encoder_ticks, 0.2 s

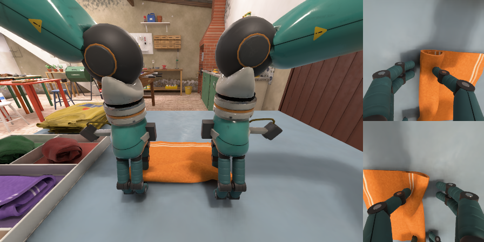R joints 87 45 -87 109 -102 74 85, 405 -81 30, 6 0 -100, -100 1 -6, 50, tips 0 -34 145, 12 33 147, -12 33 147. L joints 102 44 -108 110 -99 57 89, 416 88 24, 12 1 -99, 99 -1 12, 35, tips 0 27 146, 12 -26 146, -12 -26 146. Torso joints 481. Base. Head 0 24. Camera 200 0 251, 91 0 -41, 0 -100 0
3033,2559,1058,3288,889,2889,3010,50,0,-34,145,12,33,147,-12,33,147,3212,2543,818,3298,923,2691,3066,35,0,27,146,12,-26,146,-12,-26,146,481,0,0,2048,2048,2323

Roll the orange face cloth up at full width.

3034,2559,1057,3285,880,2886,3009,28,0,-22,145,12,20,147,-12,21,147,3212,2543,818,3297,923,2691,3065,36,0,27,145,12,-26,147,-12,-26,147,481,0,0,2048,2048,2322
